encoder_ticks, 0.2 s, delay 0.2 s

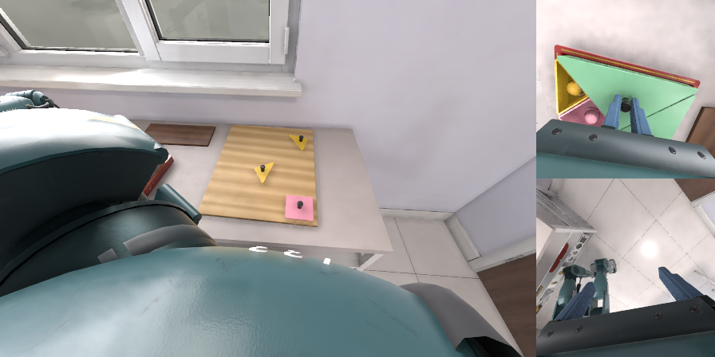R joints 50 91 -20 125 -71 114 -142, 287 -385 310, 0 0 -100, 0 -100 0, 110. L joints 90 115 -113 55 -77 71 -123, 54 781 68, -1 1 -100, 88 47 0, 17. Torso joints 342. Base. Head 40 50. Camera 88 50 525, 49 41 -77, 64 -77 0
2617,3086,1820,3471,1240,3341,436,110,3075,3351,758,2674,1173,2857,643,17,342,0,0,2048,2503,2617

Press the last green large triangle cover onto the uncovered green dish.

2617,3085,1821,3471,1240,3342,437,110,3083,3347,742,2665,1180,2849,638,0,342,0,0,2048,2502,2617
